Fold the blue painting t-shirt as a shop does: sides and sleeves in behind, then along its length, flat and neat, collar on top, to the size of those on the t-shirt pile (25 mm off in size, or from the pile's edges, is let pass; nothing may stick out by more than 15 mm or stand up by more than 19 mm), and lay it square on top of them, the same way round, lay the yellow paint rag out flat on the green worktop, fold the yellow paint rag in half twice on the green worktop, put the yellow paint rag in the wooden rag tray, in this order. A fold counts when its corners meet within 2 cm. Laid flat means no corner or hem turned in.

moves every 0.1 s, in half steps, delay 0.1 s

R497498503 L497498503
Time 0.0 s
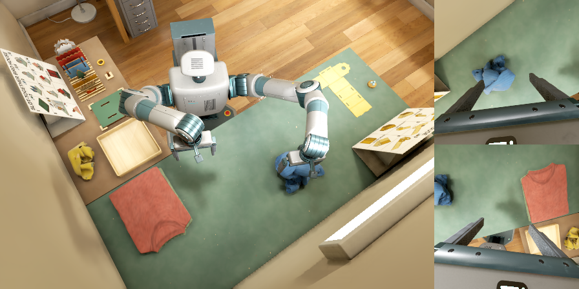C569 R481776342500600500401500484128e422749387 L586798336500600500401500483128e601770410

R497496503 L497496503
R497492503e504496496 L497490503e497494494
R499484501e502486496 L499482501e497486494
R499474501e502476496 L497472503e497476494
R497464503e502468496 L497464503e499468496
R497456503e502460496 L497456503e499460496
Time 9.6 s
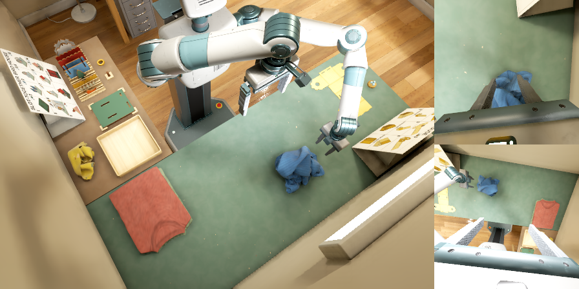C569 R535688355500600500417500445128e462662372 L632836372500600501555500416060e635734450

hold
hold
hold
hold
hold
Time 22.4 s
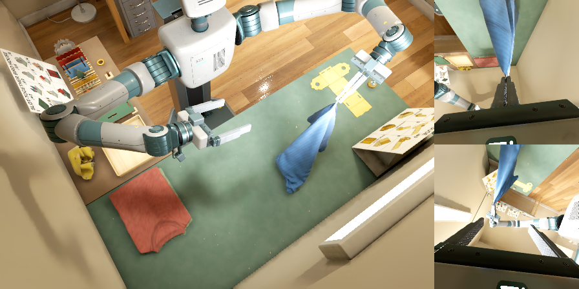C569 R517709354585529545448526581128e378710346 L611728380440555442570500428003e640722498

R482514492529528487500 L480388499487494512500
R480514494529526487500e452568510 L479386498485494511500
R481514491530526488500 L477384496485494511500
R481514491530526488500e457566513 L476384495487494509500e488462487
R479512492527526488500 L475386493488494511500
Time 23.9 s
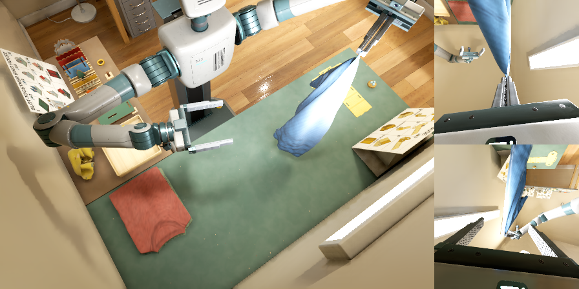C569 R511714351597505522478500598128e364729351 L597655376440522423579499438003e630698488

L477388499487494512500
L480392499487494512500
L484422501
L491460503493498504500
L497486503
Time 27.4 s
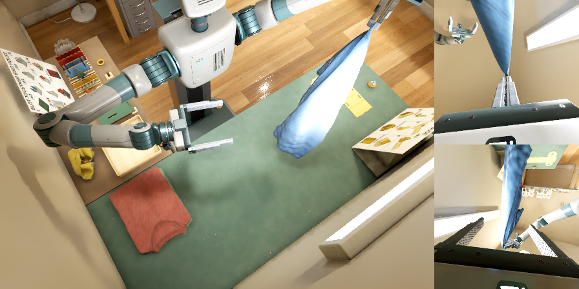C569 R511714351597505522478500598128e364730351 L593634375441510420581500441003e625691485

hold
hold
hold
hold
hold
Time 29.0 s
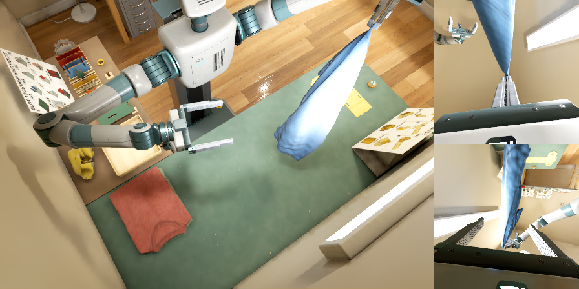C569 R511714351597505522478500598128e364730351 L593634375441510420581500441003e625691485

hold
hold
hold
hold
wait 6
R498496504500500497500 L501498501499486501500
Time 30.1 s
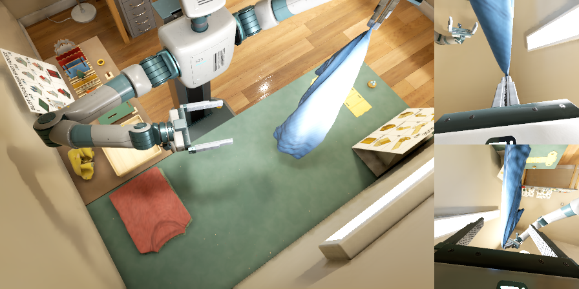C569 R511714351597505522478500598128e364730351 L593634375441510420581500441003e625691485

R498492504500500494500 L506500500499474501500e493488545
R498490504500500492500 L508502500500464500500
R498488507502500490500 L508502500500462500500
R498490504502500490500 L508504500500460500500
R500490503503500489500 L510504499500460500500
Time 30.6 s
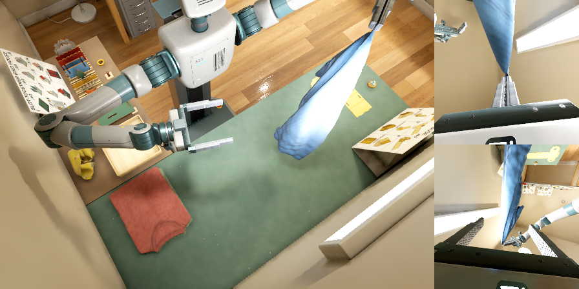C569 R511712351598499522478501598128e363732350 L594635374462510408592500462003e623688497

R500490500502500490500 L511506500500460500500
R499488501502500490500 L510504502500462500500
R497486503502500490500 L508504503500462500500e469470537
R497488503502500490500 L508504503500462500500e471472527
R497490503502500490500 L511502503499460499500e471472519
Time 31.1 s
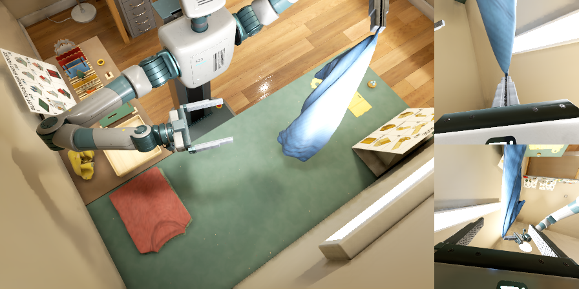C569 R511710351597492522478501598128e364735349 L597636374489510401599500489003e616681507

R499490501502500490500 L513504502499460499500e470470515
R500490503503500489500 L511502503500460500500e469470507
R498488504503500489500 L510502505500460500500e469470499
R498490504502500490500 L508500506500460500500e472470491
R498488504502500490500 L511502506500460500500e474472484
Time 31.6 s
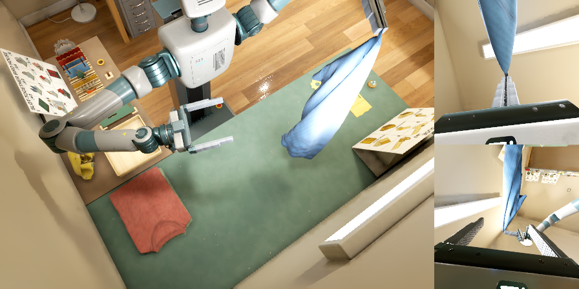C569 R511708351596484522478501598128e364739348 L599637374518510402598500519003e610675508

R500490503502500490500 L510502507500462500500e475472476
R500490503502500490500 L511502509499462501500e477474469
R500490503502500490500 L510502507499460499500e477474464
R497490503502500490500 L510502507499462499500e479476460
L505500506499474499500
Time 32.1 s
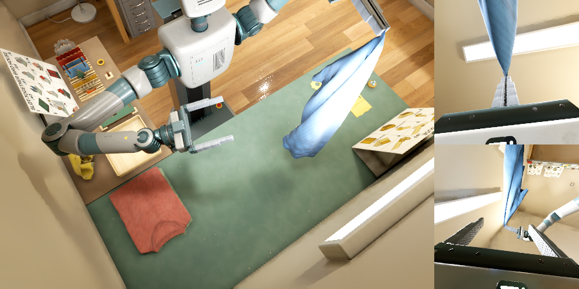C569 R511706351595477521478501598128e365742347 L602638375545510411589500545003e605670502

L503500506499486501500
R501496504
L501498507500498500500
L503498506
hold
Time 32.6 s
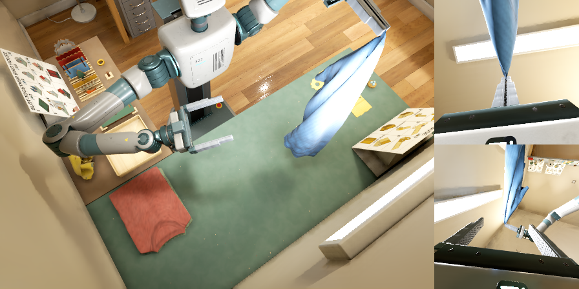C569 R511706351595476521478501598128e365743347 L602639375551510414586500551003e604668501

hold
hold
hold
L501498504
hold
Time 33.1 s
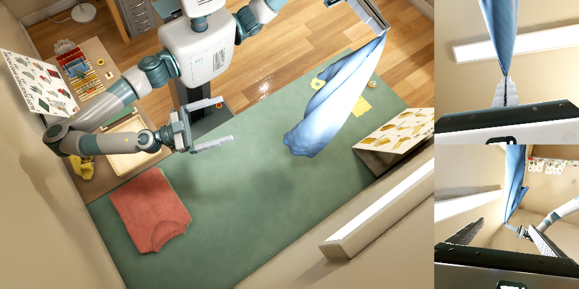C569 R511706351595476521478501598128e365743347 L602639375551510414586500551003e604668501

hold
hold
hold
hold
hold
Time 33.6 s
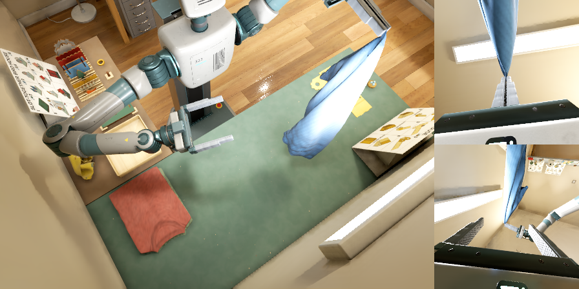C569 R511706351595476521478501598128e365743347 L602639375551510414586500551003e604668500

hold
hold
hold
hold
hold
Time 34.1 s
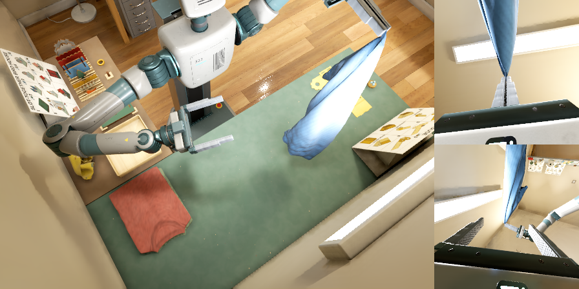C569 R511706351595476521478501598128e365743347 L602639375551510414586500551003e604668500

hold
hold
hold
hold
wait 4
R513514499501506510500 L512504478e518512467
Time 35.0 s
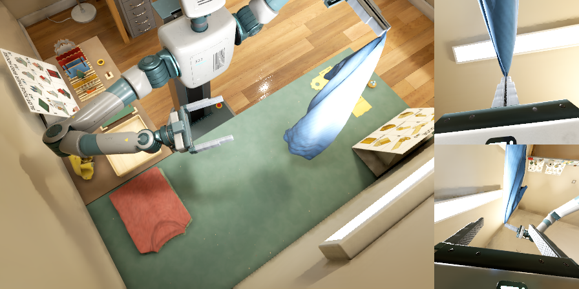C569 R511706351595476521478501598128e365743347 L602639375551510414586500551003e604668500

R524528497501514518500 L521510453e533524436
R530534494501518524500 L529514437e538528421
R530530491501518521500 L528514439
R524526494499516520500 L523510448
R521528497499516520500 L521506453
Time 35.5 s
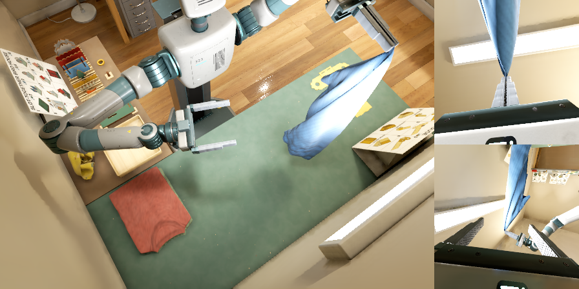C569 R516712349599489511489497599128e366733348 L607642363551511415586500551003e609672488

R521530497501518521500 L523508451
R526534492501520524500 L526510443
R530540488500520527500 L531516433
R533544486500522530500 L529516429
R534544487500524530500 L519516430e494506443
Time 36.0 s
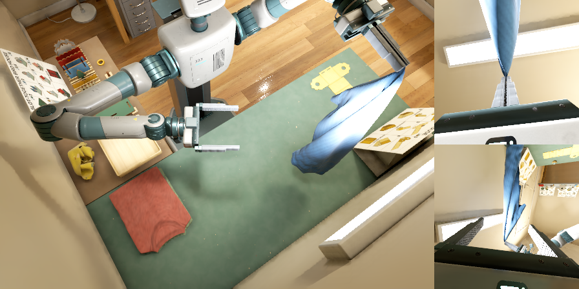C569 R522720346600506497503496600128e370712352 L613644349551511415586500551003e609674477

R534544490500524530500 L506512437
R533542491500524530500e570384528 L488508443499504499500
R531542493500524530500e578394525 L475504450499508499500
R534542496499524531500e588398524 L462504453499510499500
R538542500499524528492 L453506456497510500500
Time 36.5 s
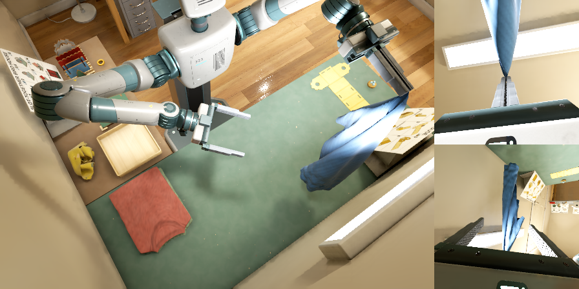C569 R529730344594528480521498598128e384687359 L610647336548510413588500548003e607674467

R542540504501526521500e599436495 L446504457497510500500
R546538509502528511492e601466471 L445502461497510500500
R548536513503528506500e608486457 L442504461500510500500
R550534516503528503492e618488456 L442506461500510500500
R550530519503528503500e626488462 L440506463500510500500
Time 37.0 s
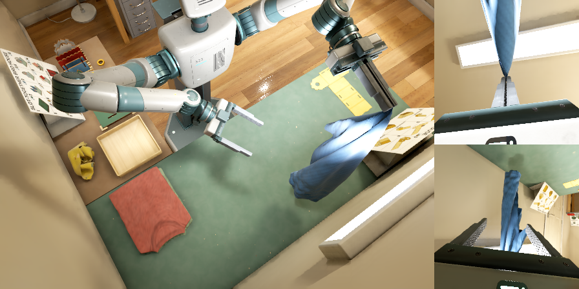C569 R539738345585537462541500591104e406678355 L599649326541510410591500542003e603674459

R552530523503528503491e634486471 L443504465499510499500
R553532525501528504500 L443502465499510499500
R554534523501526504492 L445502467499510499500
R553534522501526504500 L443502465500510500500
R552534520503528503492 L443502465499510501500e473498462
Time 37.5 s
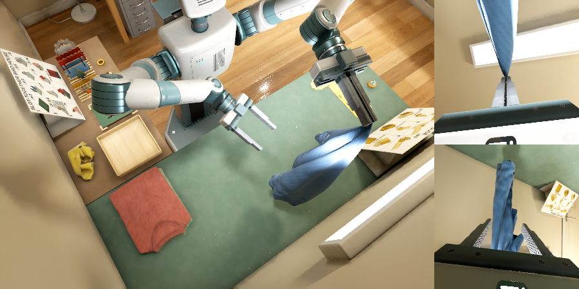C569 R551746348574541447559500581087e436672354 L587650318535510407594500535003e598673452

R552534520503528503500 L440502463499510501500
R552534520503528503491 L440502463499510499500
R553532522501528504500 L439502461499510499500
R546528520501526504500 L446502466499508499500
R531518515 L463500477
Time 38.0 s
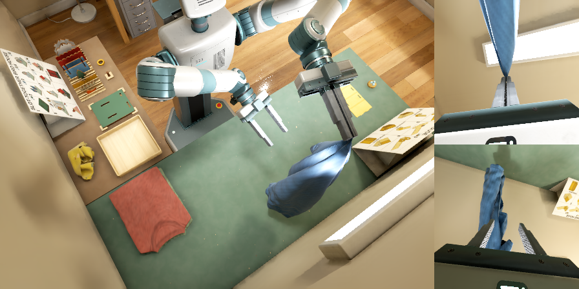C569 R562753352560544433574500567070e466669363 L574651309528510405596500528003e592673444

R512506508500508500500
hold
hold
hold
hold
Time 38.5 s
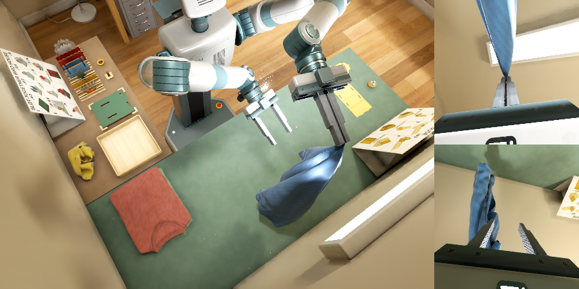C569 R564754353558544431577500564070e470670365 L572651308527510404596500528003e591673443

hold
hold
hold
L497498503500500500500
hold
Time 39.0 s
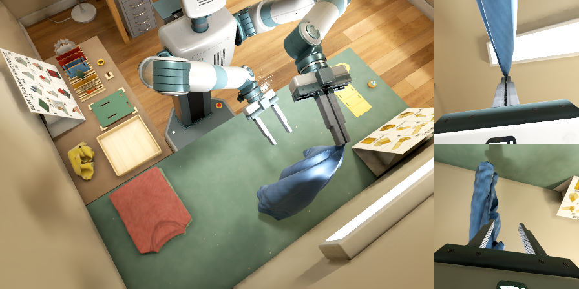C569 R564755353558544431576500564070e470670365 L572651308527510404596500527003e591673443

hold
hold
hold
hold
hold
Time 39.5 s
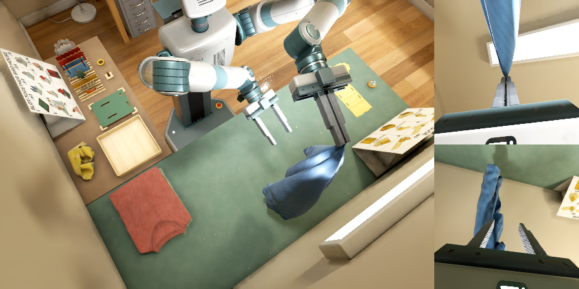C569 R564754353558544431576500564070e470670365 L573651307527510404596500528003e591673443

hold
hold
hold
hold
hold
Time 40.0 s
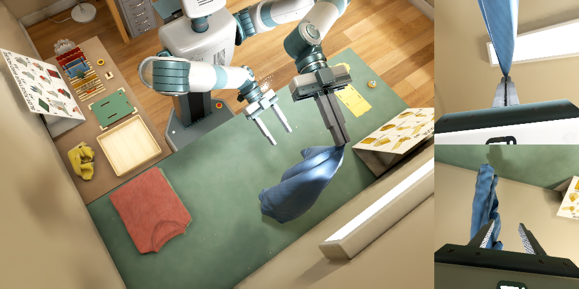C569 R564754353558544431576500564070e470670365 L572651307527510404596500528003e591673443

hold
hold
hold
hold
hold
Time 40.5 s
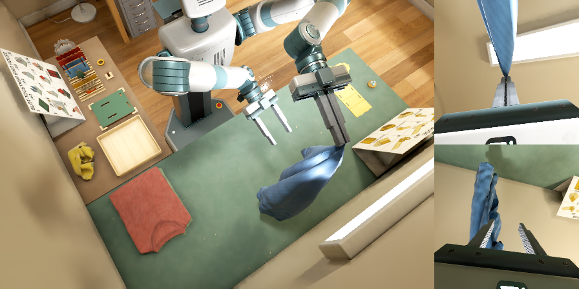C569 R564754353558544431576500564070e470670365 L572651307527510404596500528003e591673443

hold
hold
hold
hold
hold
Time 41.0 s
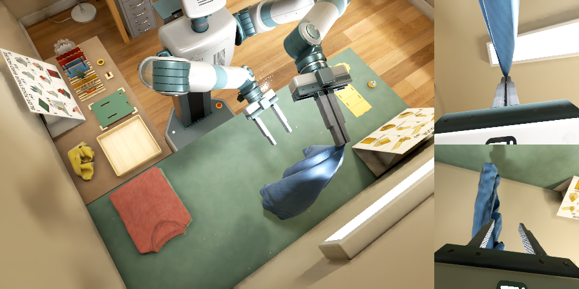C569 R564754353558544431576500564070e470670365 L572651307527510404596500528003e591673443

hold
hold
hold
hold
hold
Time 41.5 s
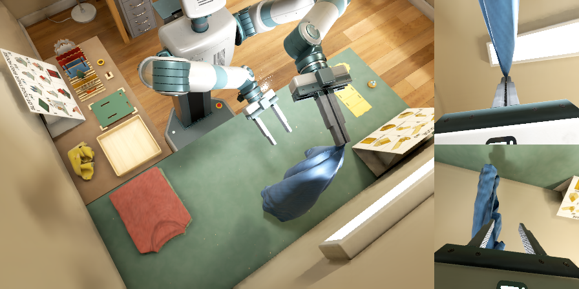C569 R564754353558544431576500564070e470670365 L572651307527510404596500528003e591673443

hold
hold
hold
hold
hold
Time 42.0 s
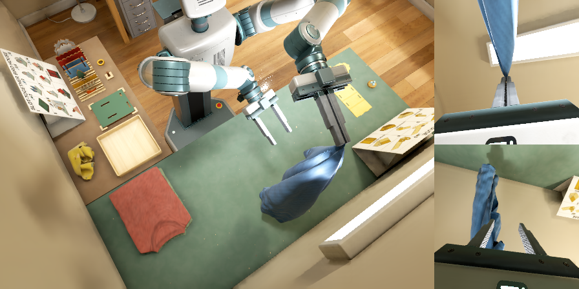C569 R564754353558544431576500564070e470670365 L572651307527510404596500528003e591673443

hold
hold
hold
hold
hold
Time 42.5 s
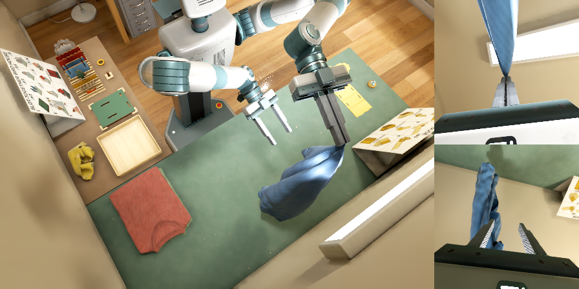C569 R564754353558544431576500564070e470670365 L572651307527510404596500528003e591673443

hold
hold
hold
hold
hold
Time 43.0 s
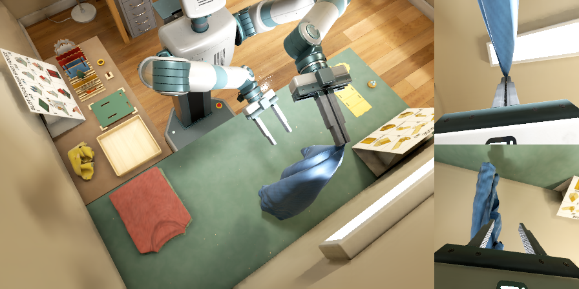C569 R564754353558544431576500564070e470670365 L572651307527510404596500528003e591673443

hold
hold
hold
hold
hold
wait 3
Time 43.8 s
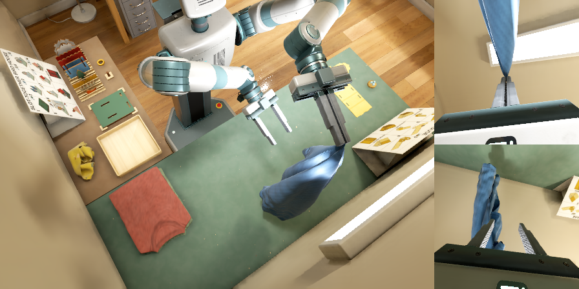C569 R564754353558544431576500564070e470670365 L572651307527510404596500528003e591673443

hold
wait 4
R506504480499504499496
R516510461499510499492
R520514446499514499500
R522516441499514499496 L499498501
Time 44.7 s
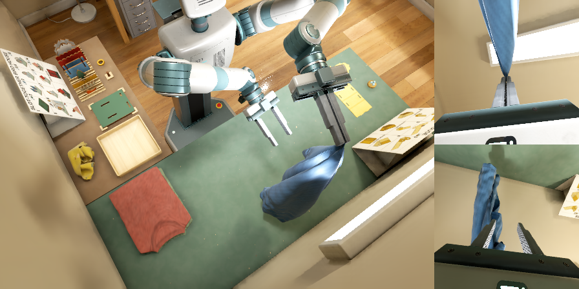C569 R566756349556544429579500562062e473672363 L572651308527510404596500528003e591673443

R522514441497514497500
R522516441497514497496
R520514443496514498500
R522514444496514498496
R523514443496514498500
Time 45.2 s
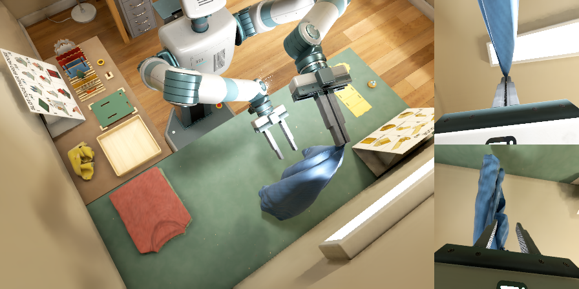C569 R571759336548542423585500553050e479678360 L572651307527510404596500528003e591673443

R523516443499514499500
R520518448499510499500e529528487
R519518455
R520516460
R518516461e507542463
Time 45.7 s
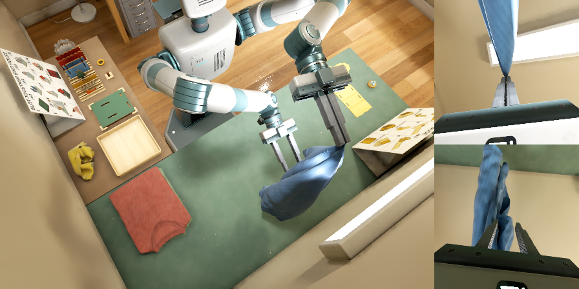C569 R577764323542541419589500546050e485683357 L572651307527510404596500528003e591673443

R518518461e502552452
R517518462
R517518462
R517514465
R511510476 L497496506
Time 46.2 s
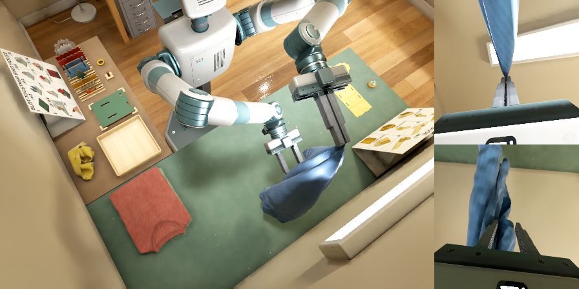C569 R580768315542541419589500546050e485691350 L572651307527510404596500528003e591673443

R506504489
hold
R499498501500500500490
R497498503500500500490
R497498503500500500490
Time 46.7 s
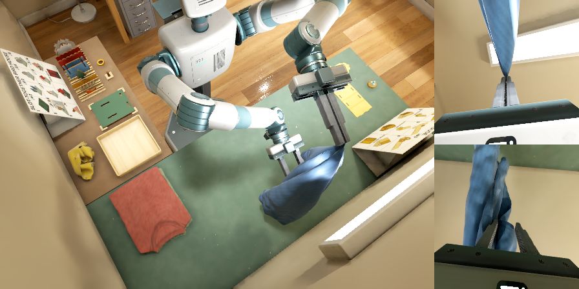C569 R582769313542541419589500546040e486692350 L572651308527510404596500528003e591673443

hold
hold
hold
hold
hold
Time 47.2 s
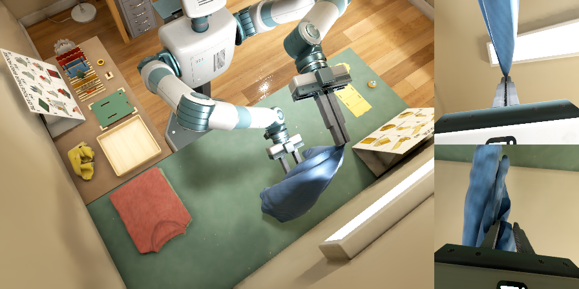C569 R582769313542541419589500546038e486692350 L572651308527510404596500528003e591673443

hold
hold
hold
hold
hold
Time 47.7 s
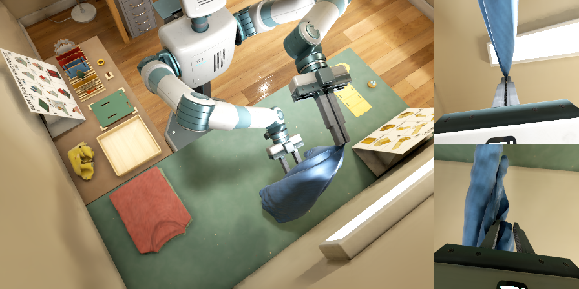C569 R582769313542541419589500546038e486692350 L572651308527510404596500528003e591673443

hold
hold
hold
hold
hold
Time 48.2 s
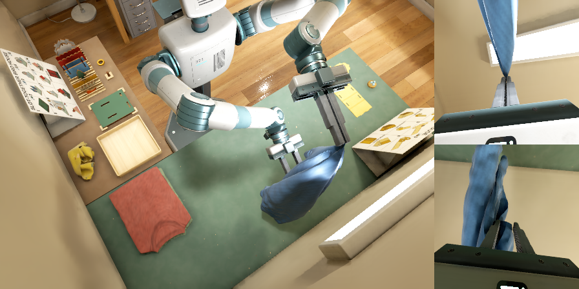C569 R582769313542541419589500546038e486692350 L572651308527510404596500528003e591673443

hold
hold
hold
hold
hold
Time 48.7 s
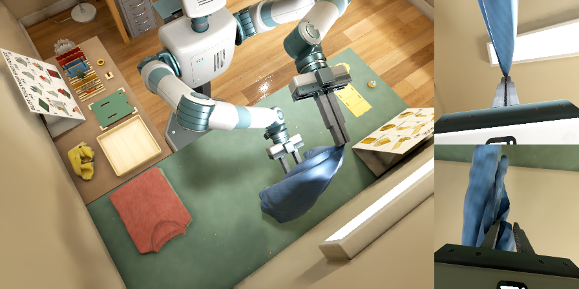C569 R582769313542541419589500546038e486692350 L572651308527510404596500528003e591673443

hold
hold
hold
hold
hold
hold
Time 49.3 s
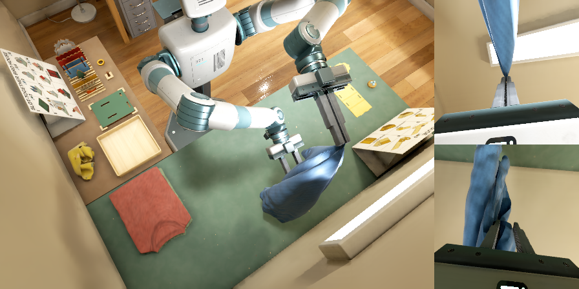C569 R582769313542541419589500546038e486692350 L572651308527510404596500528003e591673443

hold
hold
hold
hold
hold
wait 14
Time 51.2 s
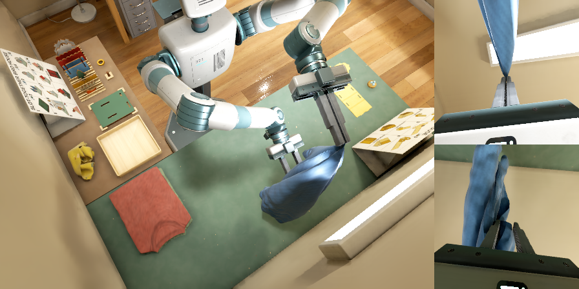C569 R582769313542541419589500546038e486692350 L572651308527510404596500528003e591673443

hold
hold
R499498501500500500490
R499498501500500500490
R499498501500500500491
